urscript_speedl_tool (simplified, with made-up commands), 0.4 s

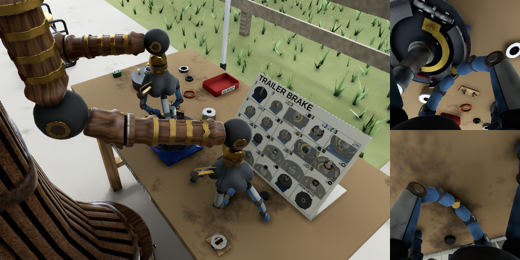R 108 793 562, 0 100 0, 56 0 83, 11, tips 0 -15 163, 132 0 168, 0 15 162, -131 0 168. L -118 684 869, 0 100 0, -96 0 -27, 15, tips 0 18 163, 146 0 158, 0 -17 163, -145 0 158. Base. Camera 797, 0 66 75, 100 0 0

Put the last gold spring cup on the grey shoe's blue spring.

right: speedl(in_tool([-0.002, 0.002, -0.037, 0.00, 0.00, 0.00]), a=5)
right: rq_move(255)
right: set_thumb([0.000, -0.004, 0.001])
right: set_index([-0.022, 0.000, 0.011])
right: set_middle([0.002, 0.006, 0.004])
right: set_ring([0.012, 0.000, 0.007])
left: speedl(in_tool([0.000, 0.000, 0.000, 0.00, 0.00, 0.00]), a=5)
left: rq_move(255)
left: set_thumb([0.000, -0.016, 0.001])
left: set_index([0.000, 0.000, 0.000])
left: set_middle([0.000, 0.021, 0.001])
left: set_ring([0.000, 0.000, 0.000])
set_base([0.000, 0.000, 0.000])
